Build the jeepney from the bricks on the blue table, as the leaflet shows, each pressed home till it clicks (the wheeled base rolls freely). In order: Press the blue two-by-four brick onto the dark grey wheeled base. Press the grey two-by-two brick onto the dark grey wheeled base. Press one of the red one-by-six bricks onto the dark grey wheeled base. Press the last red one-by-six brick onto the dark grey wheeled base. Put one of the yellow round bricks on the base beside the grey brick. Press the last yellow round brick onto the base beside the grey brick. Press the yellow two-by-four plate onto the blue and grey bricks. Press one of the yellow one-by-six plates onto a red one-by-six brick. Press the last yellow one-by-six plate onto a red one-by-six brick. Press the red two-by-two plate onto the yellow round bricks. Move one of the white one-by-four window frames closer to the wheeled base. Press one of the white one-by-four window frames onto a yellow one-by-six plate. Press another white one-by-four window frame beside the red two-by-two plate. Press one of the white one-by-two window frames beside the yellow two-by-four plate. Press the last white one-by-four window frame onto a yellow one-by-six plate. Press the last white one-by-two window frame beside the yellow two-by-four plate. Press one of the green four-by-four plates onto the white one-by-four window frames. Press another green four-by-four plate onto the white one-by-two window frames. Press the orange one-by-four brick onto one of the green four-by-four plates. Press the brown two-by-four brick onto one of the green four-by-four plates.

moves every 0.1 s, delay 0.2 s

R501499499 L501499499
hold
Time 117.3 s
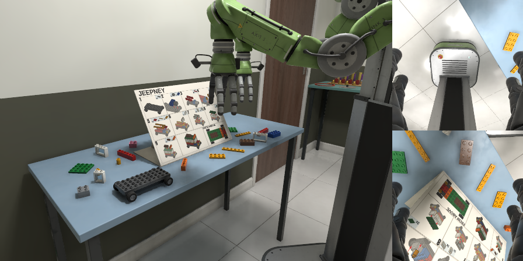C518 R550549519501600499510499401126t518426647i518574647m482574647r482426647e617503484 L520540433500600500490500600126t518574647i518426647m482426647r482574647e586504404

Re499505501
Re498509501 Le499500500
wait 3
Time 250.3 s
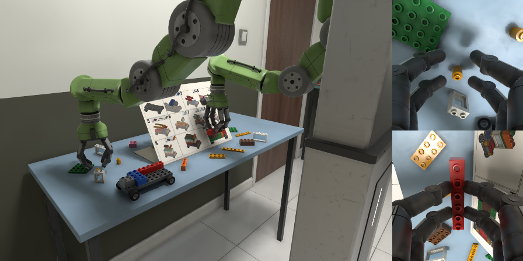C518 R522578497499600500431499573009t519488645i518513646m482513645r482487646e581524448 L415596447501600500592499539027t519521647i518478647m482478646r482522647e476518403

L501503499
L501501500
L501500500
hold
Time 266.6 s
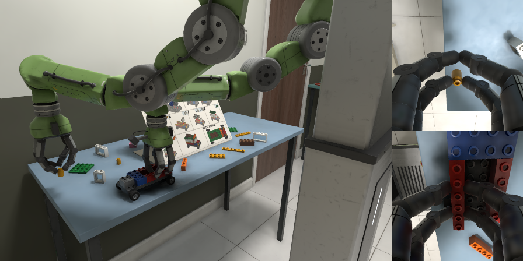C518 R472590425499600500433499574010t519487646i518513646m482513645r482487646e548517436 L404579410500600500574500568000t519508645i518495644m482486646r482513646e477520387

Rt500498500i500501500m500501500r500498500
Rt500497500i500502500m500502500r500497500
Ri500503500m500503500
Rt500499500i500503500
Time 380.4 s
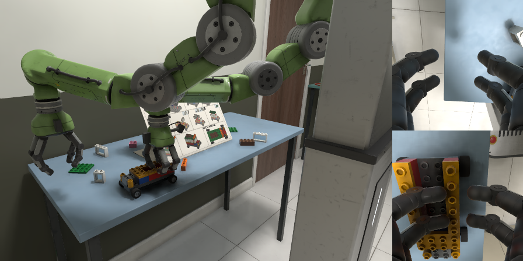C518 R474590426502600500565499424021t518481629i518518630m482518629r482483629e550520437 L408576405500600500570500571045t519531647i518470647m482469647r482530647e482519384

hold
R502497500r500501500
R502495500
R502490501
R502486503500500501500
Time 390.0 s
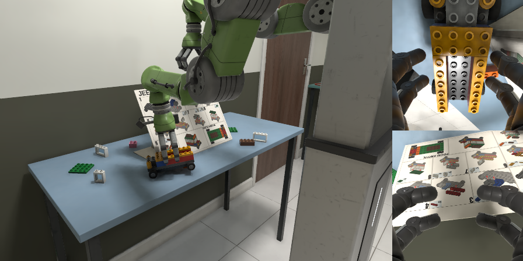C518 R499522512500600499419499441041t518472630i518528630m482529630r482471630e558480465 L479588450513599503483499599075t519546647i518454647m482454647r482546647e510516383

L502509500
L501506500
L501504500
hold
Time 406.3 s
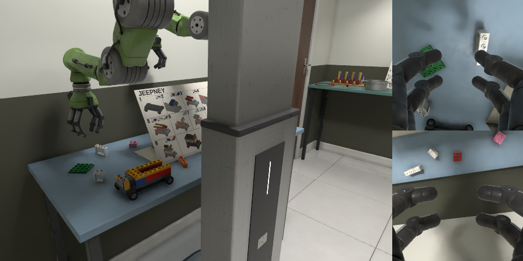C518 R451522544500600499419500441041t518472630i518528630m482529630r482471630e510480497 L399574475500600500558500581038t519527647i518473647m482473647r482527647e454511420

R501504500 L502500500
R500510501 L502502503
R499519503 L503504506
R499526503 L505505507
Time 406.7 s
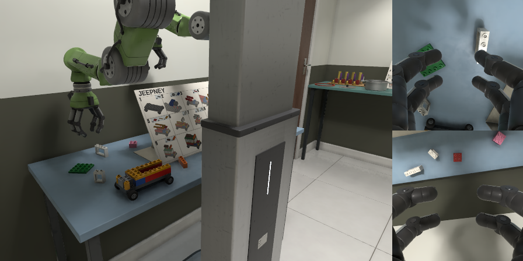C518 R452524543500600499419500441041t518472630i518528630m482529630r482471630e510481497 L400574475500600500558500581038t519527647i518473647m482473647r482527647e454511420

R499532503 L507506507
R499536503 L507507508
R499537502 L507507509
R499537502501501501500 L507507509
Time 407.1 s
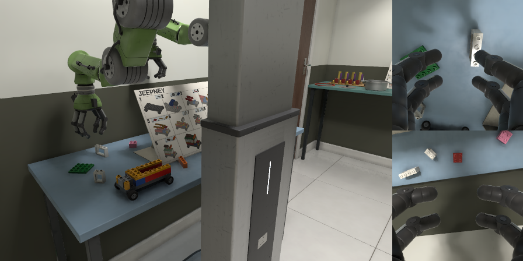C518 R451537545500600499419500441041t518472630i518528630m482529630r482471630e510488498 L402577478500600500558500581038t519527647i518473647m482473647r482527647e454511421

R499538501 L508508508
R499539501 L507508508t500499500m500501500r500499500
R500538500 L506508508
R502538500 L505509506i500501500
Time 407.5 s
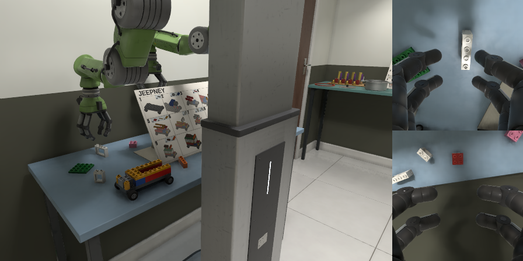C518 R450554546500600499419500442041t518472630i518528630m482529630r482471630e510494498 L405581482500600500558500582038t519527647i518473647m482473647r482527647e454511423

R502537500 L503509504t500496499i500506499m500506499r500494499
R501537499 L502509501t500498500i500502500m500502500r500498500
R500537499 L502508500t500496499i500505499m500505499r500495499
R501537499 L501507500t499500500i500501500m500501500r500499500
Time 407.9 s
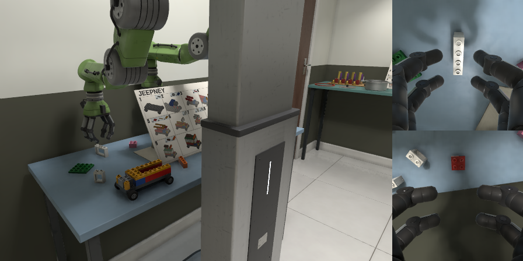C518 R450570546500600499419500442041t518472630i518528630m482529630r482471630e509499498 L406585484500600500558500582031t519524646i518476646m482477646r482524646e454512424

R501535499 L501505500t500501500i500499500m500499500r500501500
R501532499m500499500r500501500 L500503499t500501500r500501500
R501527499
R501522499t500501500m500500501r500501500
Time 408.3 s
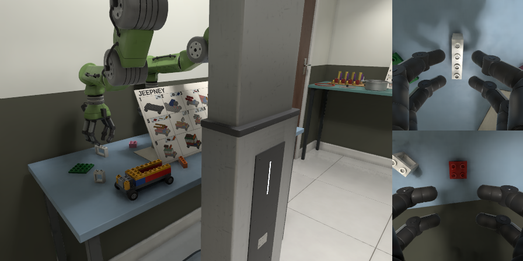C518 R450587546500600499419500442041t518471630i518528630m482529630r482471630e508502500 L406588484500600500558500581032t518524646i518476646m482476646r482524646e453512425

R501518499i500499500m500499500r500501500
R501514499
R501510499m500499500
R501506499500500500500
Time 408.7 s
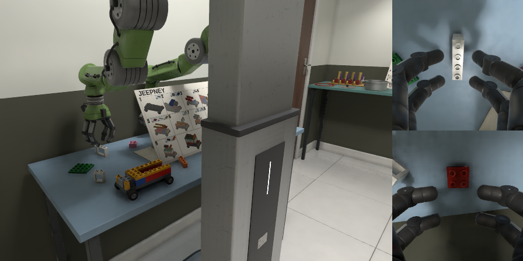C518 R450594546500600499419499442039t518472630i518528630m482528631r482472630e506502501 L406588484500600500558500581032t518524646i518476646m482476646r482523646e453512424

R500502500
hold
hold
hold
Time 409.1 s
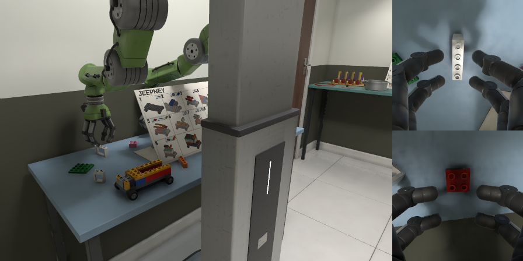C518 R450596546500600499419499442039t518472630i518528630m482528631r482472630e505502502 L406588484500600500558500581032t518524646i518476646m482476646r482523646e453512424

hold
hold
R500500499 L500500500
hold
R500499499
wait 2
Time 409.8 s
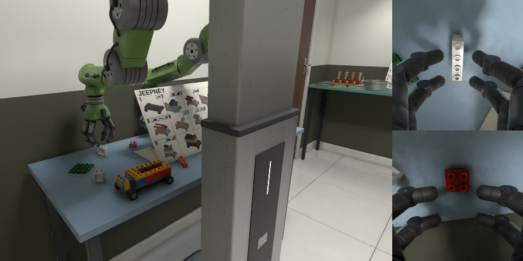C518 R450596546500600499419499442039t518472630i518528630m482528631r482472630e505502502 L406588484500600500558500581032t518524646i518476646m482476646r482523646e453512425

R501500499
R501502499m500499500 L501501499t500501500
R501504500 L501503499t500497499i500505499m500505499r500495499
R500505500 L501504500t500499500i500501500m500501500r500499500
R500506500 L500505500t500498500i500503500m500503500r500497500
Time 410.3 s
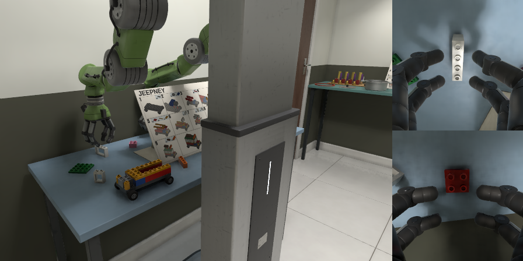C518 R450597546500600499419499442039t518473630i518528630m482527631r482472630e505502502 L406588484500600500558500582031t518524646i518476646m482476646r482523646e453512425

R501507499 L500506499t500495499i500508498m500508498r500492498
R501507499 L500506499t500501500i500501500m500501500r500499500
R500507499m500499500 L500505500t500497500i500505499m500505499r500495499
R501507499m500499500r500501500 L501505499t500501501i500497501m500496501r500504501
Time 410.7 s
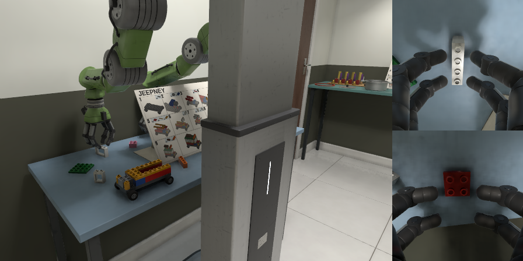C518 R449600546500600499419499442039t518473630i518528630m482527631r482472630e503502503 L406591484500600500558500581022t518520645i518482645m482482645r482517645e453512425

R501506500m500501500 L501504499i500497501m500497501
R501505500m500501500 L501503499r500504501
R500504499
R501503499 L501501499
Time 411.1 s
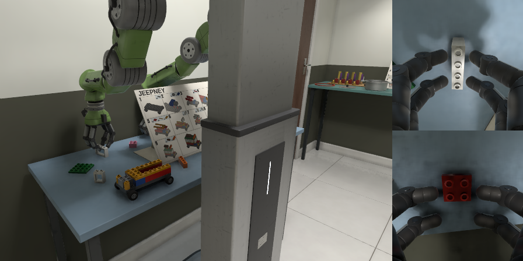C518 R449603546500600499419499442039t518473630i518528630m482527631r482473630e502501504 L406593484500600500558500582025t518521646i518479646m482479646r482520646e453513425

R501501500
R501501499
hold
hold
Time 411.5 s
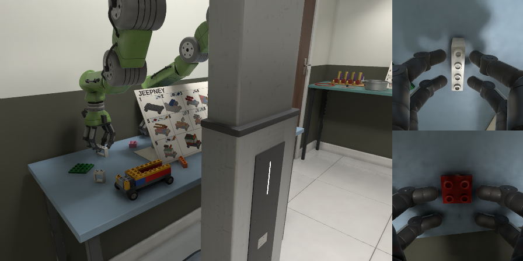C518 R449604546500600499419499442039t518473630i518527630m482527630r482473630e501501505 L406593484500600500558500582026t518521646i518479646m482479646r482521646e453513425

Rm500500501
hold
Ri500500501
Lt500498500i500502500m500502500r500498500
Ri500500501r500499501 Lt500492500i500508500m500508500r500493500
R502501499i500500501 Lt500498500i500502500m500503500r500498500
Lt500491497i500513495m500514495r500487495
Lt500498500i500503500m500503500r500497500
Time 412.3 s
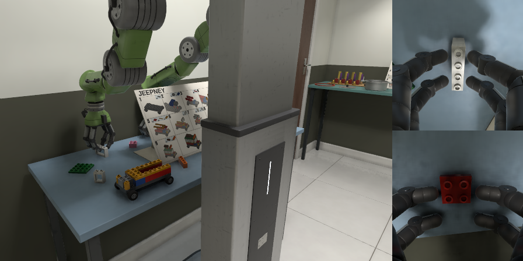C518 R449604546500600499419499442038t518473630i518527630m482527630r482473630e501501505 L406593484500600500558500581016t518516646i518483646m482484646r482517646e453513425

Lt500497501i500503501m500503501r500497501
Lt500496499i500506498m500507498r500493498
Lt500487494i500520491m500521490r500480491
Lt500480489i500529483m500530482r500471483
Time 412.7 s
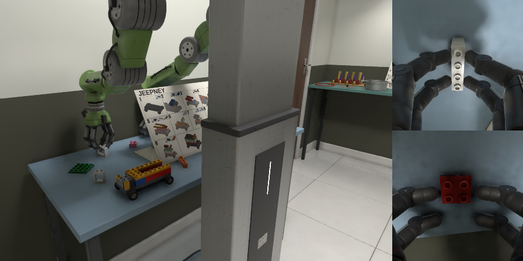C518 R449604546500600499419499442038t518473630i518527630m482527631r482473630e501501505 L406593484500600500558500581012t518514647i518486646m482486647r482515646e453513425

Lt500482490i500526486m500527485r500473485
Rm500501501 Lt500482490i500527485m500528484r500472484
Rr500499501 Lt500481490i500528485r500472484
Lm500529484
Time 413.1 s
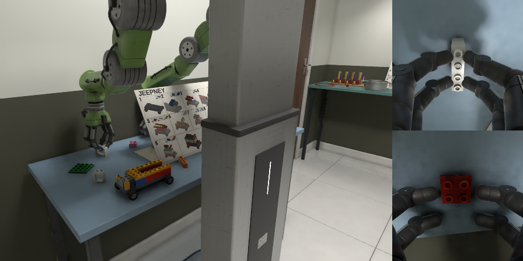C518 R449604546500600499419499442038t518473630i518527630m482527631r482473630e501501505 L406593484500600500558500581009t518513645i518487645m482488645r482513645e453513425

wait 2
Rt500506500i500495500m500495500r500505500
Rt500511500i500489500m500489500r500511500
Rt500504500i500497500m500497500r500504500
Ri500497499m500497499r500503499
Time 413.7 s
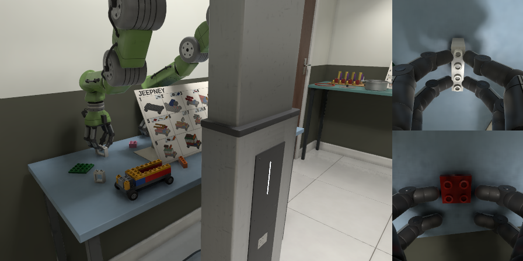C518 R449604546500600499419499442030t518478630i518523630m482523630r482477630e501501505 L406593484500600500558500581009t518513645i518487645m482488645r482513645e453513425

Rt500499499i500497498m500500498r500500498
Rt500502499i500495498m500497498r500503498
Rm500497499
Rt500503500m500497500
hold
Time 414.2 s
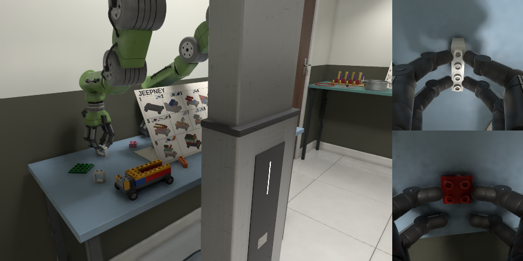C518 R449604546500600499419499442028t518478630i518522630m482519629r482481629e501501505 L406593484500600500558500581009t518513645i518487645m482488645r482513645e453513425

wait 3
R501499499
R501498499
R501496499
R501495499t500504499i500495499m500499500r500502500
